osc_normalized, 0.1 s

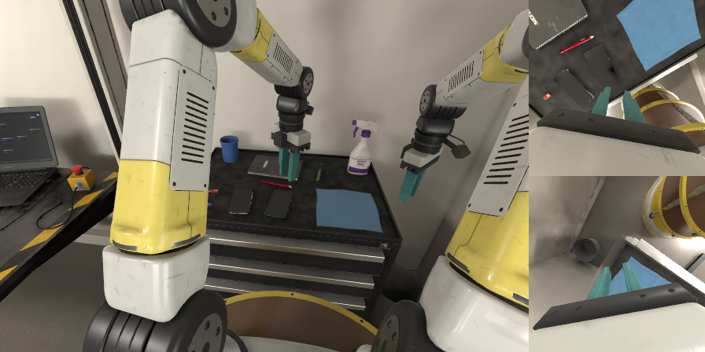R 581 -304 133, 0 0 -100, -72 69 0, 28. L 590 36 165, 0 1 -100, -72 -69 0, 28. Camera -47 12 572, 83 12 -55, 15 -99 0

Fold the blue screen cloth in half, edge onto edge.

[-0.009, 0.046, -0.029, -0.003, 0.003, 0.114, 0.49, -0.012, -0.079, -0.044, 0.001, -0.002, -0.119, 0.49]
